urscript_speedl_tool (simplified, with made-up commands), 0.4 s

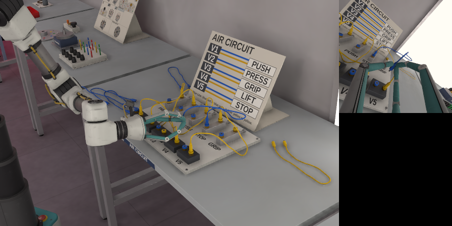R -11 754 1321, 90 15 41, 43 -16 -89, 4, tips 0 -13 198, 5 5 197, -3 5 197. Base. Camera 902, -3 48 88, 100 7 0

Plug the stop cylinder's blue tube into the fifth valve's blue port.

speedl(in_tool([-0.096, -0.017, 0.013, 0.00, 0.00, 0.00]), a=5)
rq_move(235)
set_thumb([0.000, 0.000, 0.000])
set_index([0.000, 0.000, 0.000])
set_middle([0.000, 0.000, 0.000])
set_base([0.000, 0.000, 0.000])
